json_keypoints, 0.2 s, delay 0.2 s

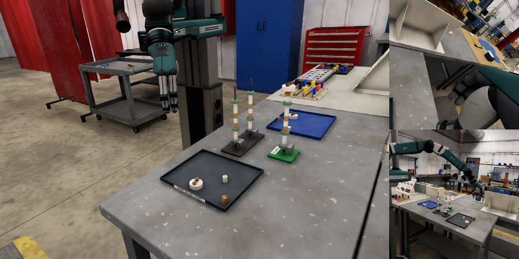R 625 506 289, 0 0 -100, 76 65 0, 39, tips 15 20 124, 21 74 125, 4 74 126. Base. Camera 1022 913 473, -69 -60 -42, -63 78 -8
{"arm": {"points": [625.3, 506.0, 408.6, 602.9, 486.8, 288.6, 647.9, 525.4, 288.7], "thumb": [15.4, 19.9, 124.2], "index": [21.4, 74.2, 125.4], "middle": [4.2, 74.2, 125.7]}, "base": [0.0, 0.0, 0.000]}

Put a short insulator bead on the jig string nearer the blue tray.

{"arm": {"points": [555.0, 545.6, 408.1, 535.6, 525.0, 288.0, 575.2, 566.4, 288.2], "thumb": [15.5, 20.3, 124.2], "index": [21.4, 72.8, 125.4], "middle": [4.3, 73.8, 125.2]}, "base": [0.1, 0.0, 0.000]}
